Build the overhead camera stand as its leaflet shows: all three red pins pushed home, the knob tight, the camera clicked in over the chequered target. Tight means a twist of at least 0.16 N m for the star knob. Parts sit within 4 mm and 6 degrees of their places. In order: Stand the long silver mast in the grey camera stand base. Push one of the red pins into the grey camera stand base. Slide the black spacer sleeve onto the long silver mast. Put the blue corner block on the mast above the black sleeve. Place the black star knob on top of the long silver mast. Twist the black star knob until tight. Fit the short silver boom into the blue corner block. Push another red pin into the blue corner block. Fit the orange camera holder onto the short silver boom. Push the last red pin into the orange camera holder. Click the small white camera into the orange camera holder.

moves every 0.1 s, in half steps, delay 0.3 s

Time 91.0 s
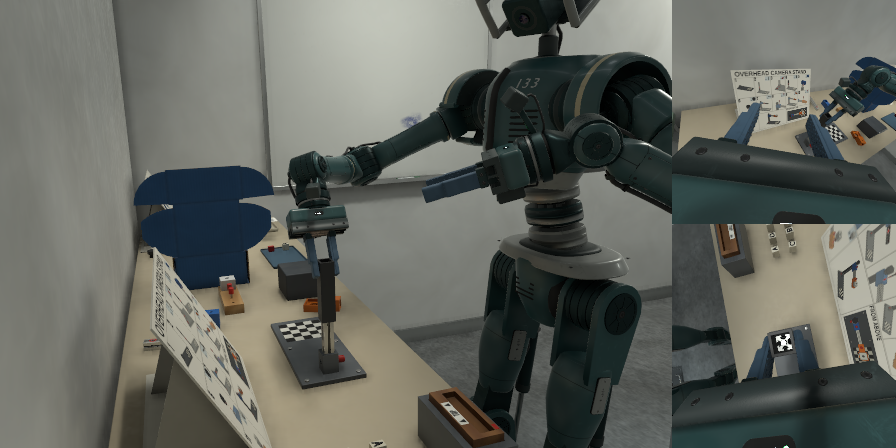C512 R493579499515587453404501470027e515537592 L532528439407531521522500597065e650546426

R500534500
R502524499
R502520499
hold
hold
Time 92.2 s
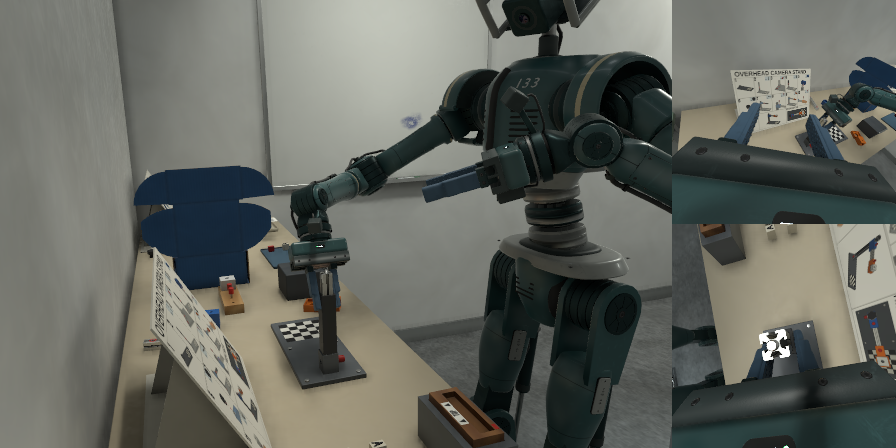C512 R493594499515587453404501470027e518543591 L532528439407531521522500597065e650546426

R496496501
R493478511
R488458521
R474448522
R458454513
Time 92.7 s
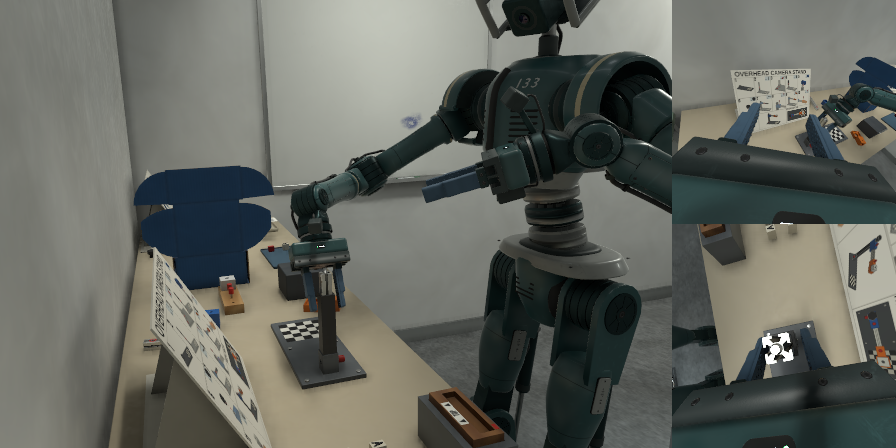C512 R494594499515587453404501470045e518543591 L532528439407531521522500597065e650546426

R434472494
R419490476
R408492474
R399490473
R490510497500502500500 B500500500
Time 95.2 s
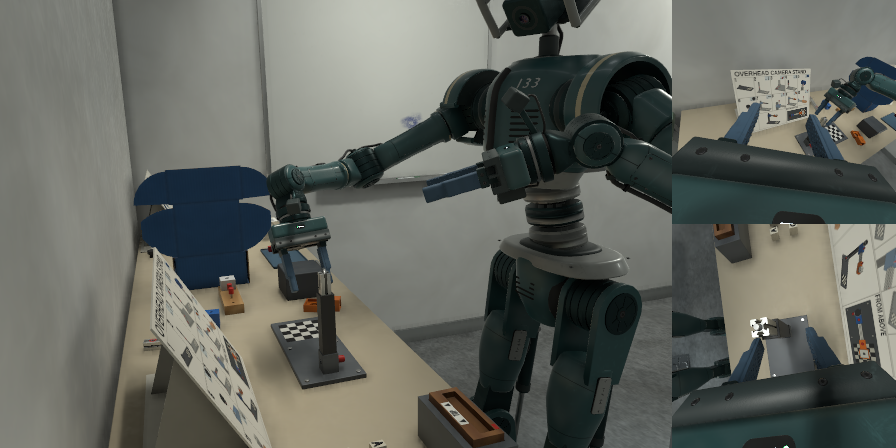C512 R487584503524587457407508465059e516537588 L532528439407531521522500597065e650546426

R501416508
R500420500
R500438500
R500466500
hold
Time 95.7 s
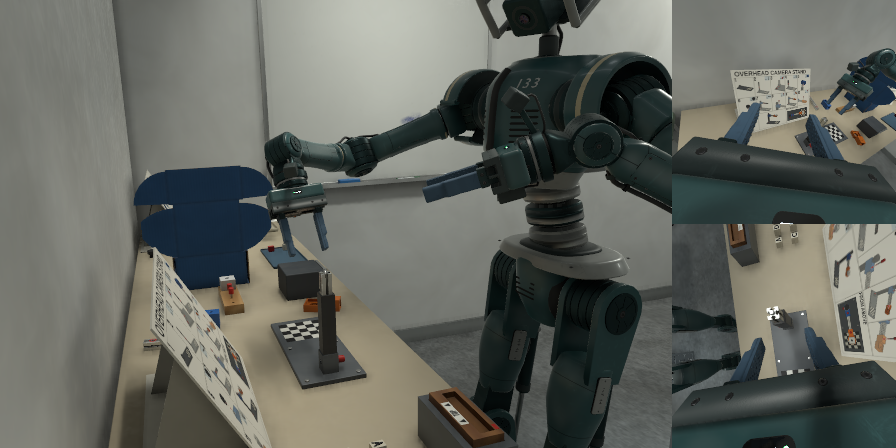C512 R485566509523587457407507465056e513531595 L532528439407531521522500597065e650546426

R502500499
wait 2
B502502500
B505507500
B510513499
B515520499
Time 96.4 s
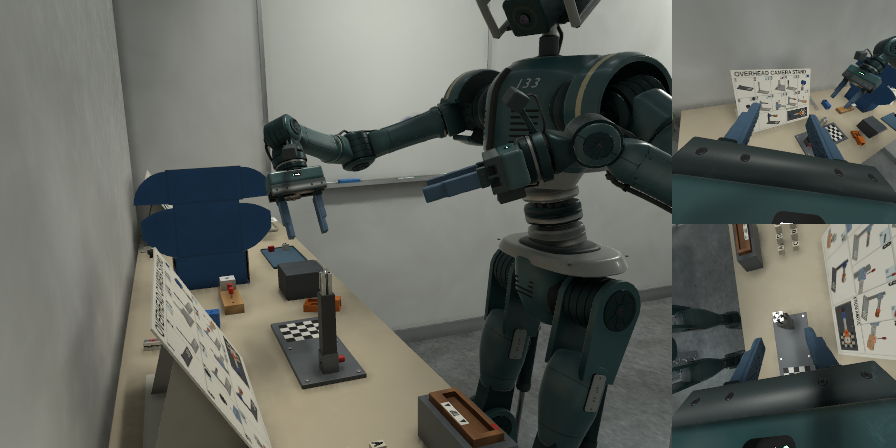C512 R485560509524587457407508464056e512527594 L532528439407531521522500597065e650546426

B519525498
B522529498
B524532498
B525534498
B526535498
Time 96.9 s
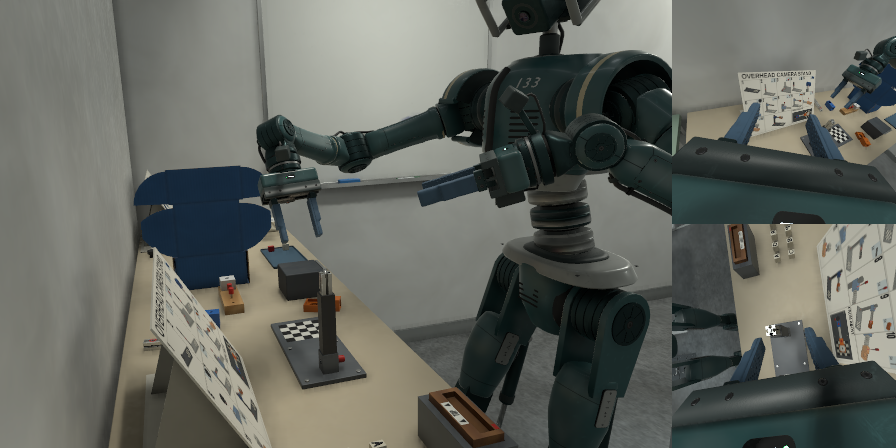C512 R482560500523587457407508465056e509527585 L529528430407531521523501597065e647546416

B525535498
B524533498
B522530498
B520526498
B516521499
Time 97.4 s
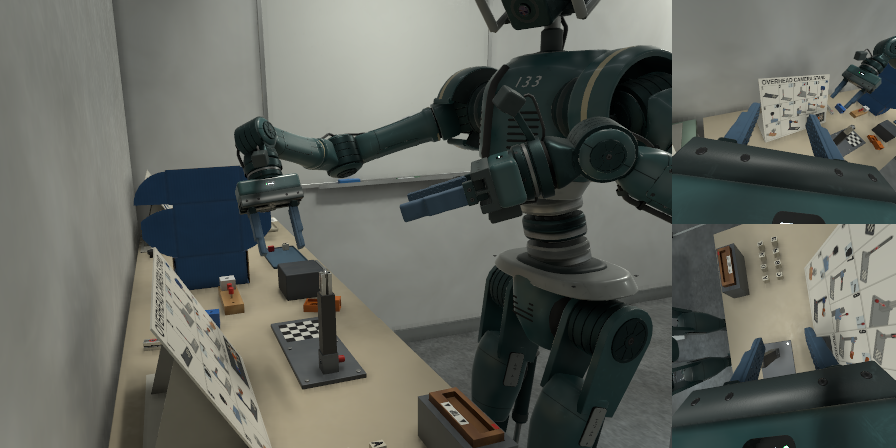C512 R475560480523587457406508465056e502527564 L521528409408531522523500597065e639546394

B511515499
B506509499
hold
hold
R496504508498492507508
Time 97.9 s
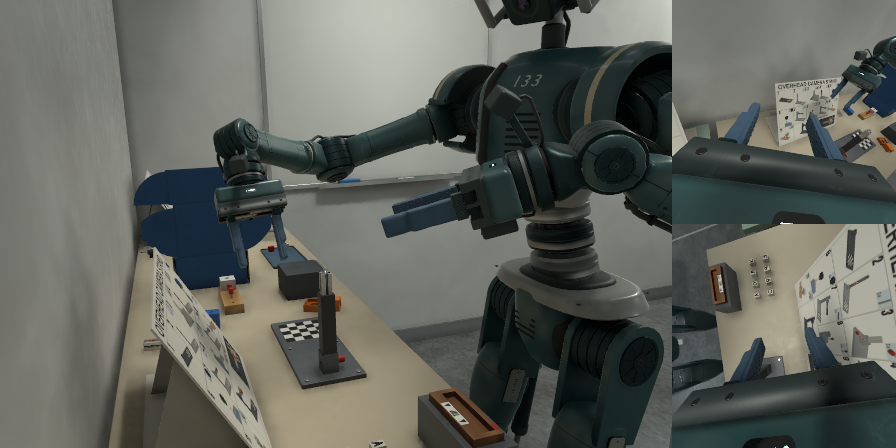C512 R470560465523587457406508466056e498527549 L515528393408531523524500597065e633546379

R493508515497484514500
R489512523496474518500
R487514528494466525500
R482516534494460532500
R482518538493456534500
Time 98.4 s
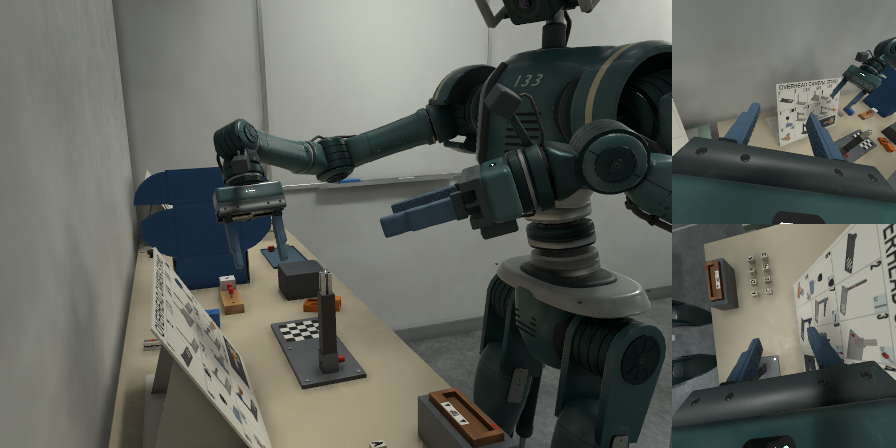C512 R469560465522588457407504462063e498528550 L515528393408531523524500597065e633546378

R481520541494454536500
R479520542496452537500
R479520542498452537500
R480520539500452536500
R481520541502450535500
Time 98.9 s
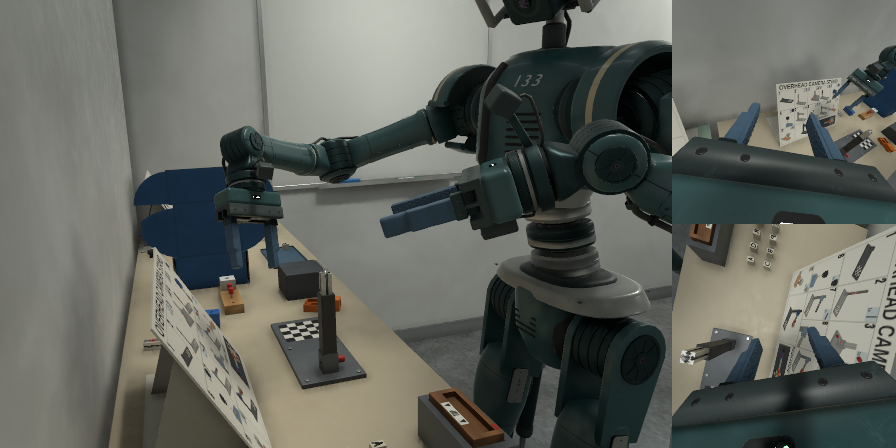C512 R464565475511590458432476431064e499529559 L515528393408531523524500597065e633546378

R481518541502450535500
R479518542502452535500
R481520541504452535500e511494536
R481520541506452536500
R480518539508452535500
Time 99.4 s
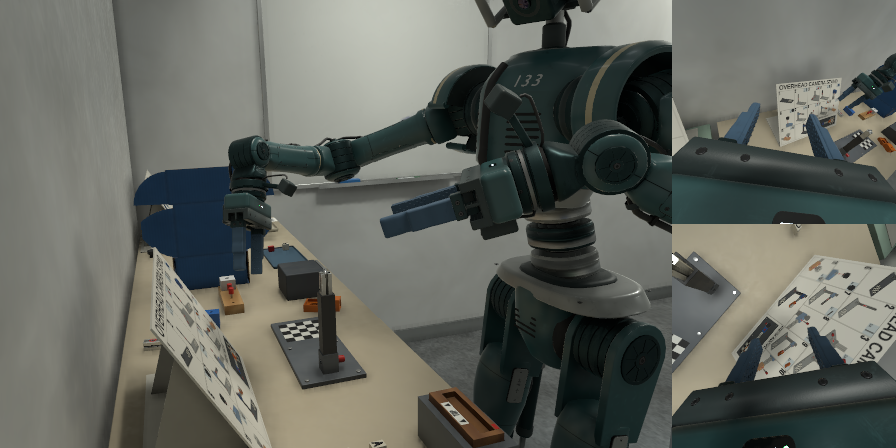C512 R459570486498592460481461410064e502530569 L515528393408531523524500597065e633546378

R481520541510450535500
R479518542510452535500
R479518542512452534500
R481520541514452533500
R481520541516452533500
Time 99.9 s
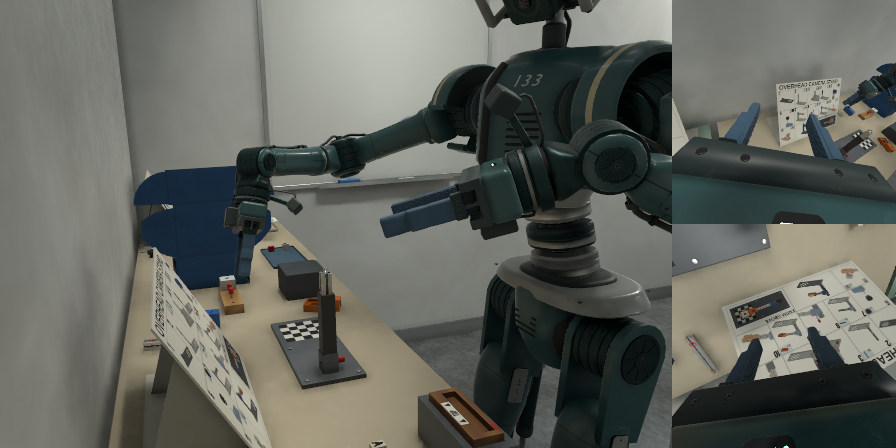C512 R454576497486592462534469411064e505529578 L515528393408531523524500597065e633546378

R481518541516452533500
R481518541518452534500
R481518543520452533500
R481518541520454533500
R480518539522454531500
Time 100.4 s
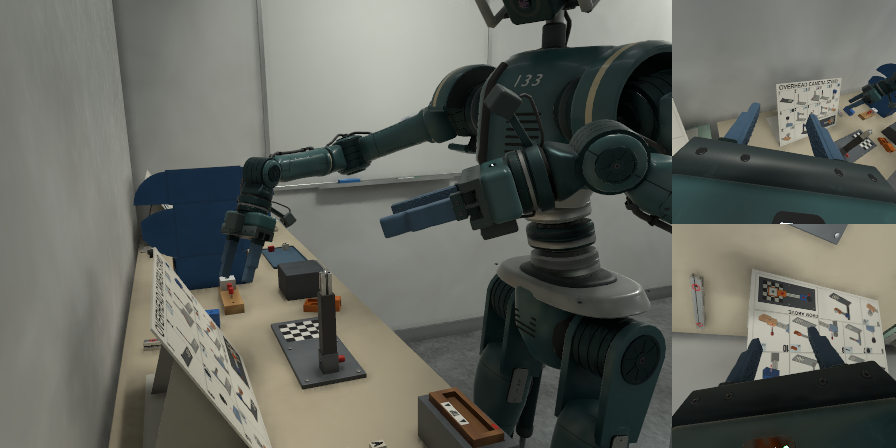C512 R448581508474590465576496435064e509529585 L515528393408531523524500597065e633546378

R481520541523454530500
R479518543524454532500
R479518543526454531500
R481518541528456530500e508488516
R480518539528456530500
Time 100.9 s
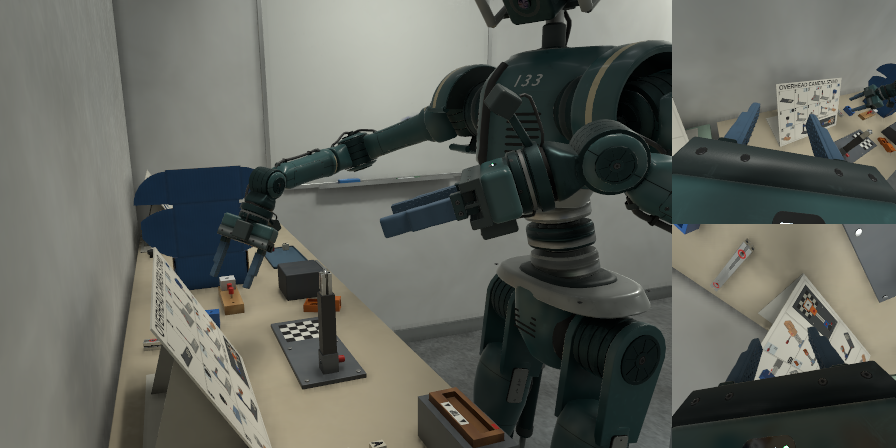C512 R443586520462587469592531476064e513527592 L515528393408531523524500597065e633546378

R479516542530456530500
R481518543531458527500
R481518543533458526500
R481518541534458528500
R481518541534460528500
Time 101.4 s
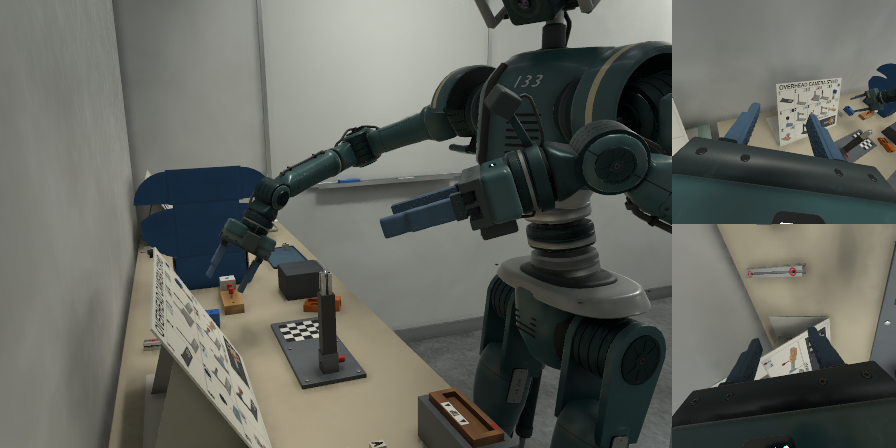C512 R437590531451583472579555525064e516525596 L515528393408531523524500597065e633546377

R481518543537460525500
R481516541537460525500
R481516541539462526500
R483518540539462526500
R481518543540462524500
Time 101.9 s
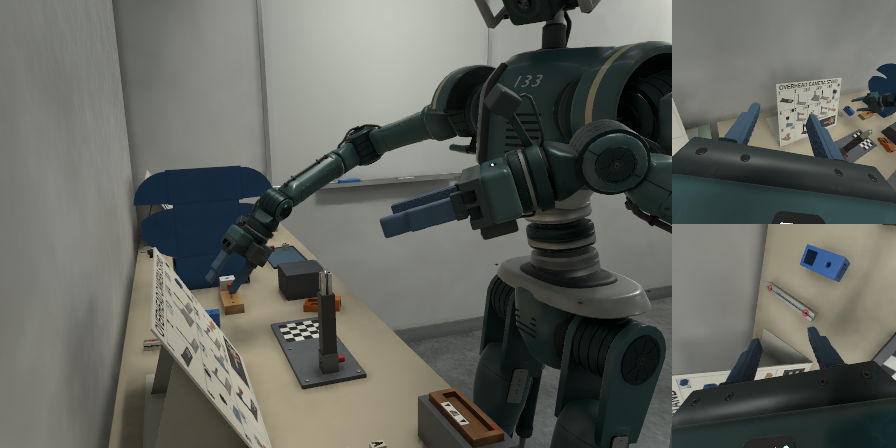C512 R433595541442578476551557564064e518524599 L515528393408531523524500597065e633546377

R481518543540464524500
R481516541542466523500
R483518540542468521500
R482518532536472519500
R485520524529478515500
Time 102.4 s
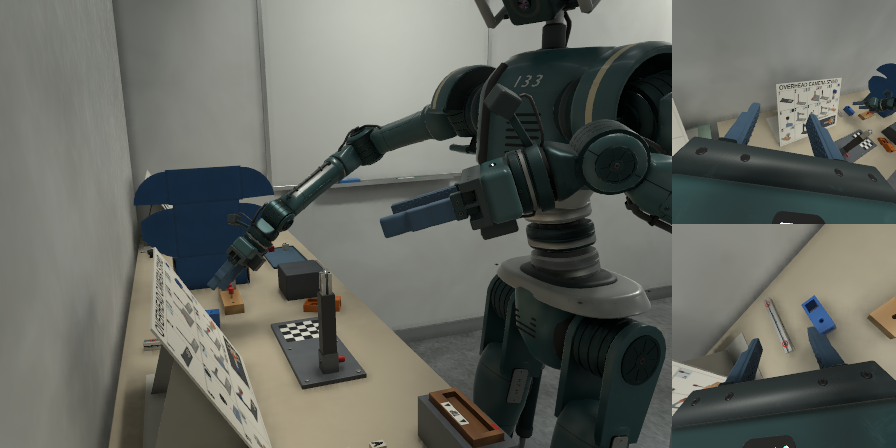C512 R428599553432571481510534593064e519524600 L515528393408531523524500597065e633546377

R486526514516486509500
R487530505
R491526499
R495512498
R498504501
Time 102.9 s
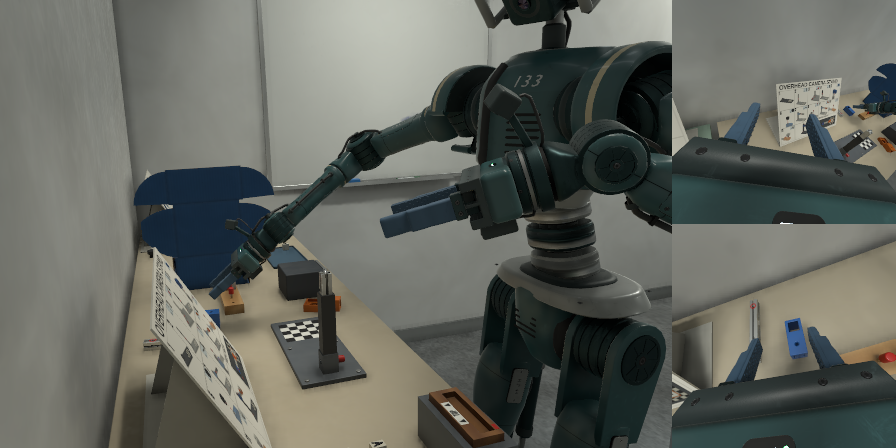C512 R423604561425565485482501598064e519528598 L515528393408531523524500597065e633546378

R498502501
hold
hold
hold
hold
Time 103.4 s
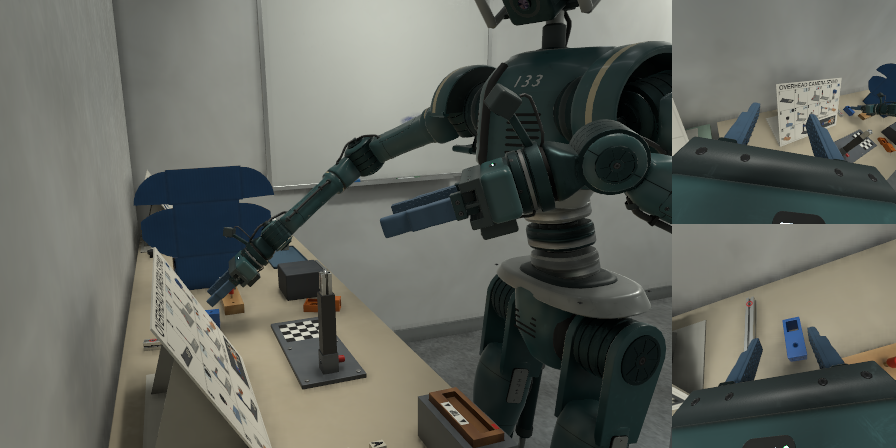C512 R421609562425564485481500598064e518531596 L515528393408531523524500597065e633546377

R493520509503502501500
R484538514
R481548511502502499500
R479546507
R484546502
R487538498
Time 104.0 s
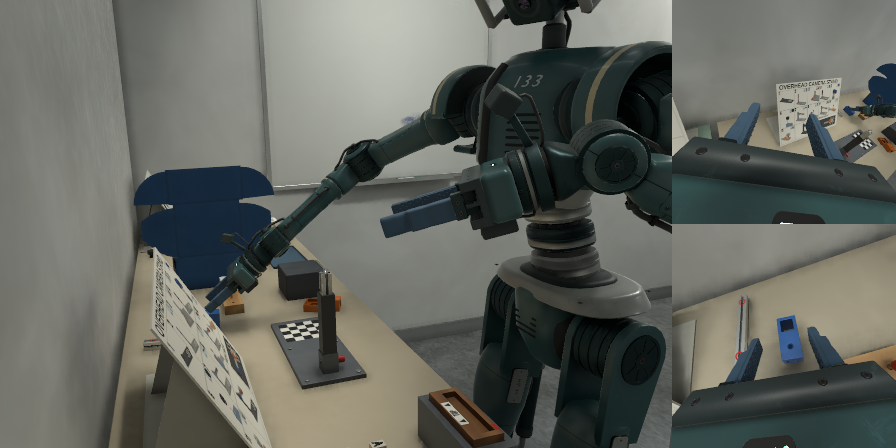C512 R419614564425564486482499598064e517534593 L515528393408531523524500597065e633546378

R492522496
hold
R500500500
R501500502500500500460
R500500500500500500460
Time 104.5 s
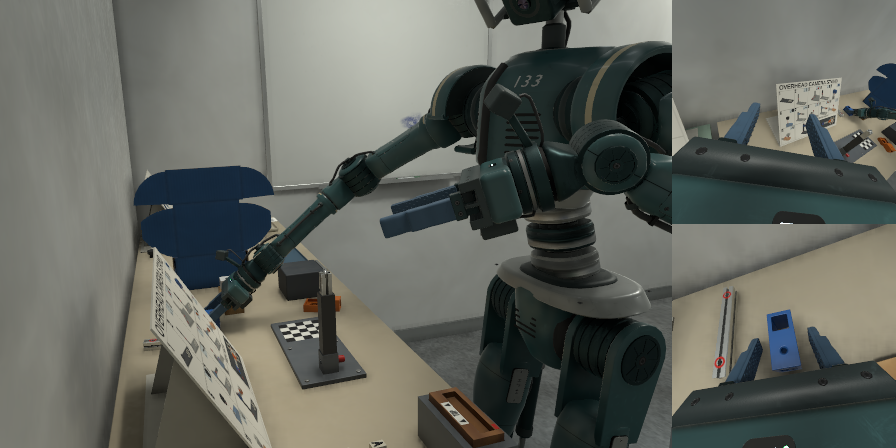C512 R416623564425565487482499598064e514541583 L515528393408531523524500597065e633546377

R500500500500500500461
hold
hold
hold
hold
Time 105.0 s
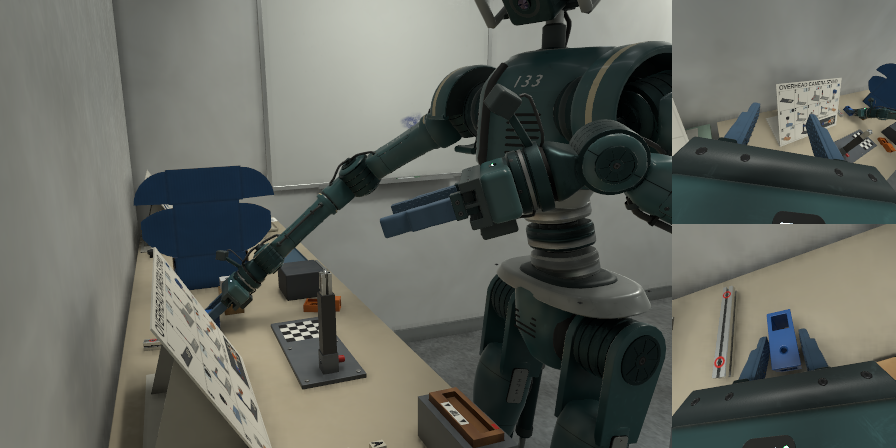C512 R416623564425565487482499598037e514541583 L515528393408531523524500597065e633546377

hold
R500496500
R498476501
R498454501
R501438502
R502426499
R500414500
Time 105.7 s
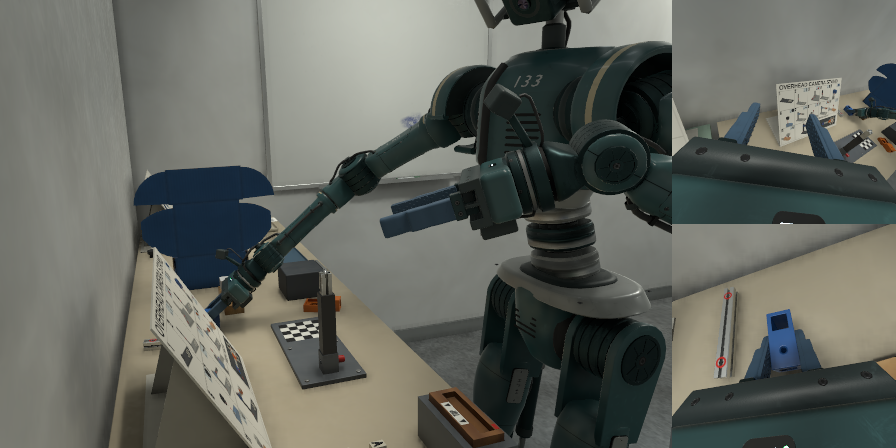C512 R415621564425564487482499598031e514539584 L515528393408531523524500597065e633546378

R501408502
R501422502
R500446500
R500474500
hold
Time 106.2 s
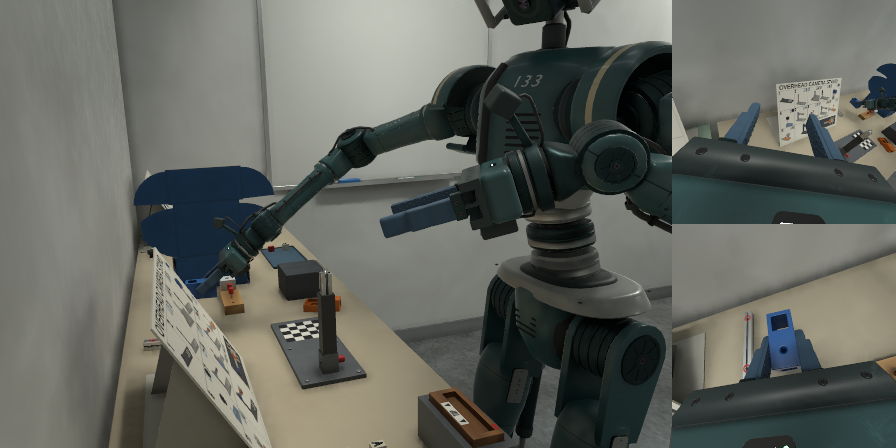C512 R415603564425564487482499598031e514523594 L515528393408531523524500597065e633546378

hold
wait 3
R499498498
R497498497
hold
hold
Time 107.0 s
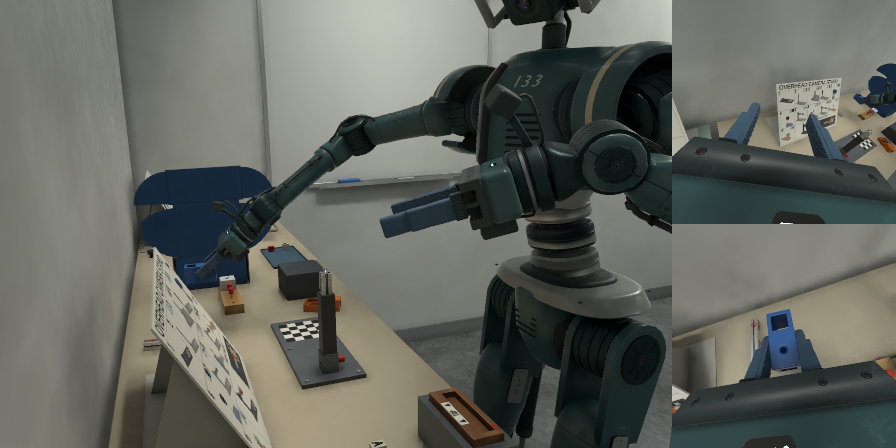C512 R416594564425565487482499598031e514518597 L515528393408531523524500597065e633546378

hold
B500499500
B498494499
B496490498
B496490498
hold
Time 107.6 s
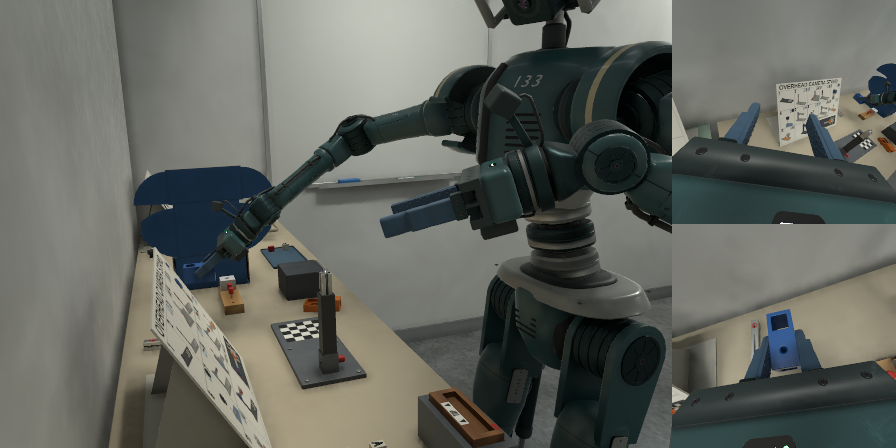C512 R415593563425565487482499598031e514518597 L515528393408531523524500597065e633546378

hold
hold
hold
hold
hold
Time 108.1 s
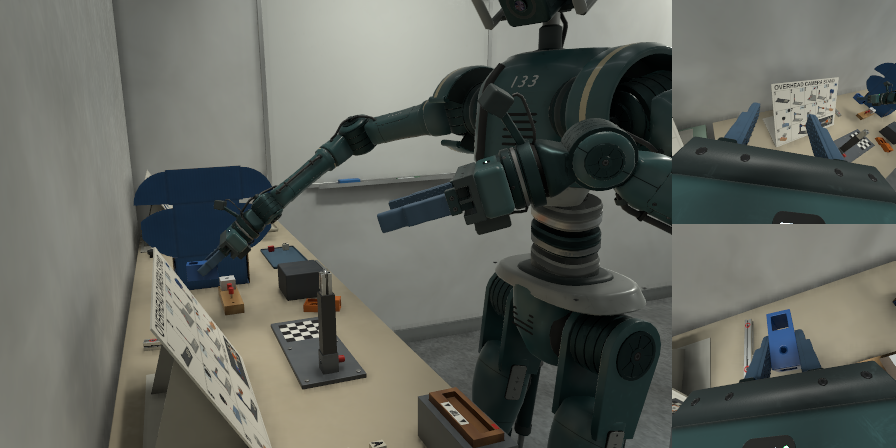C512 R416594568425565487482499598031e515518601 L515528397408531523524500597065e632546381

hold
R505494496492506496500
R510488492483510493500
R513482489473516489500
R518478485467522484500
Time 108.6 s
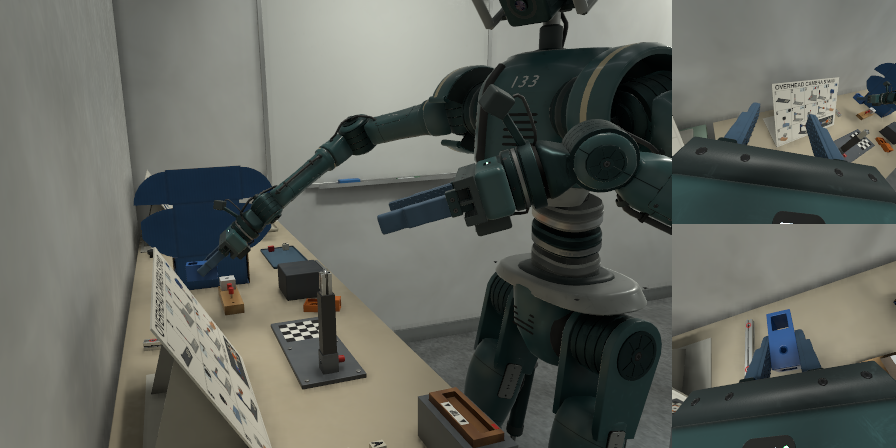C512 R416593568425565487482499598031e514518600 L515528397408531523525500597065e632546381

R521474482460528483500
R524472479455530480500
R524470479454532478500
R525468476455532476500
R525470476455532476500
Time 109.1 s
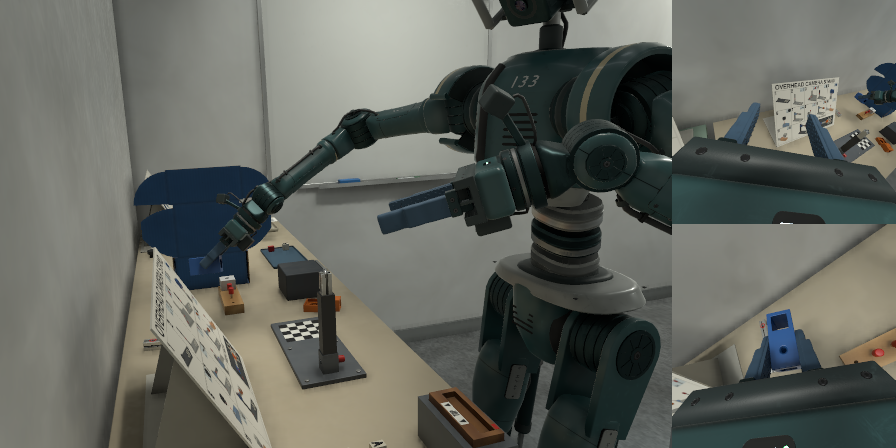C512 R420589564429568482501526596031e516514603 L515528397408531523525500597065e632546381

R525470476457534475500
R526472478458534472500
R527472475458534471500
R527472475459534470500
R527474475462536471500
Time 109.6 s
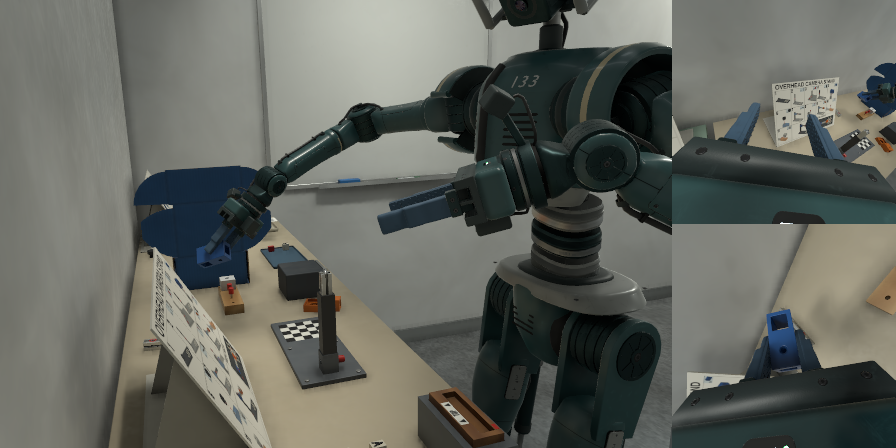C512 R427581558438573472537559572031e520510607 L515528397408531523525500597065e632546381

R531478474463536469500
R532482471463536469500
R532484471465536468500
R534486471466536465500
R534486471468536463500
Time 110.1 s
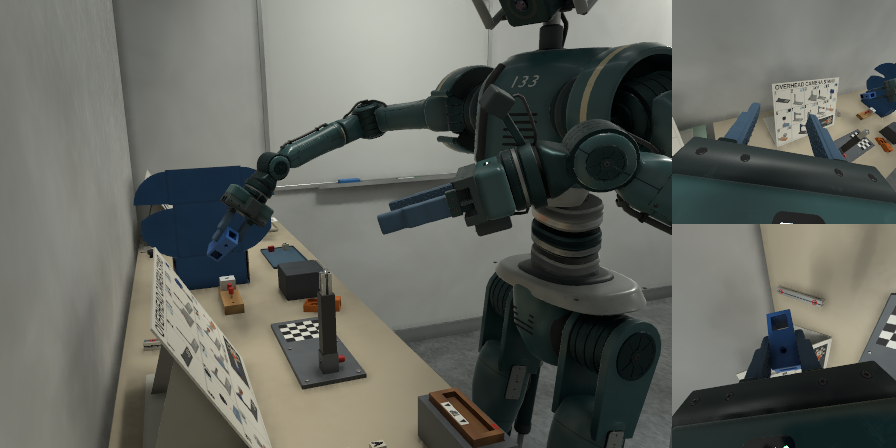C512 R434574551448577463572563529031e523509610 L515528397408531523525500597065e632546381

R534484471468538465500
R534484471470538464500e501490502
R534486471471538461500
R533484469471538461500
R533484469473538461500
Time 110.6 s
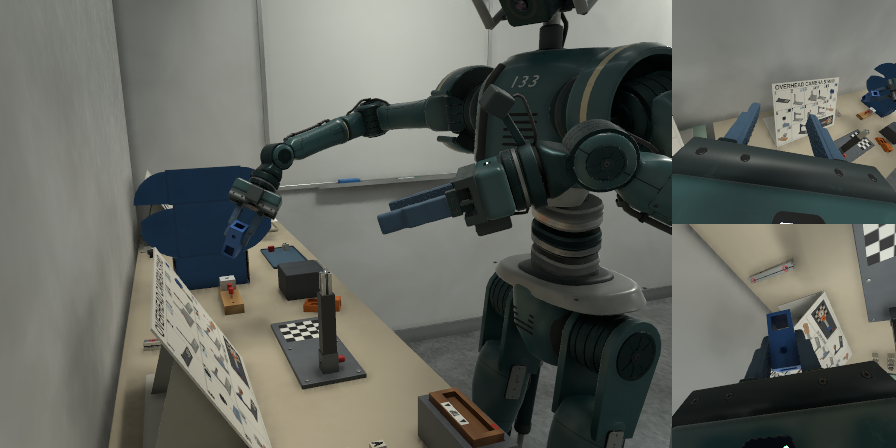C512 R443569543458579455591539483031e524508611 L515528397408531523525500597065e632546381

R534484471474536458500
R534484471476538458500
R534484471478538457500
R534484471479538459500
R534484471480538456500
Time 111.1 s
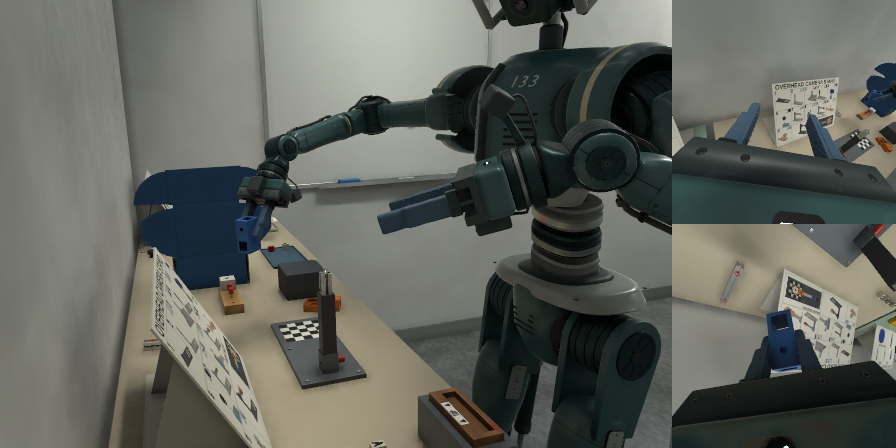C512 R452565535470579447584496446031e525506611 L515528397408531523525500597065e632546381

R535484473482538455500
R534484471484536455500
R534484471486536454500
R534484471488536453500e492490496
R534484471488538453500
